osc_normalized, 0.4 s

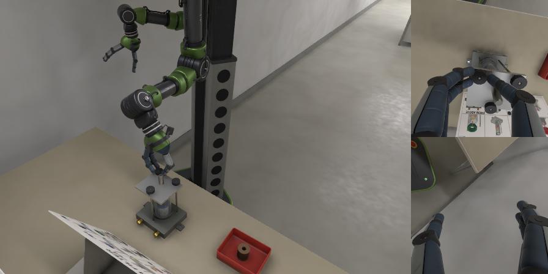R 270 -220 272, 52 0 -85, 85 0 52, 126, tips 0 -75 146, 12 74 147, -12 74 147. L 274 473 185, 0 0 -100, -56 83 0, 23, tips 0 22 145, 12 -17 146, -12 -18 146. Base. Camera 442 1222 882, -33 -73 -59, -92 38 4

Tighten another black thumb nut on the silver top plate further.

[0.000, -0.002, 0.000, 0.000, 0.000, 0.000, -1.00, 0.000, 0.000, 0.000, 0.000, 0.000, 0.000, 0.000, 0.000, 0.000, -0.129, 0.230, 0.218, 0.000, -0.001, -0.135, 0.41, 0.000, 0.029, 0.001, 0.000, -0.047, 0.000, 0.000, -0.042, 0.001, 0.000, 0.000, 0.000]
